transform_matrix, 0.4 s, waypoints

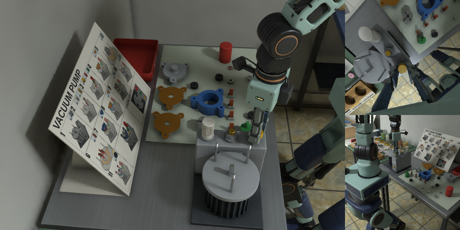R 357 59 173, 0 0 -100, -58 -81 0, 26. Base. Camera 602 641 873, -4 -68 -73, -100 9 -2
matrix: 0.814 -0.582 -0.001 0.357 -0.582 -0.814 -0.002 0.059 0.001 0.002 -1.000 0.173; gripper: 0.026
base: 0.000 0.000 0.000

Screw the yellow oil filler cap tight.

matrix: 0.767 -0.642 -0.001 0.357 -0.642 -0.767 -0.002 0.059 0.001 0.002 -1.000 0.173; gripper: 0.002
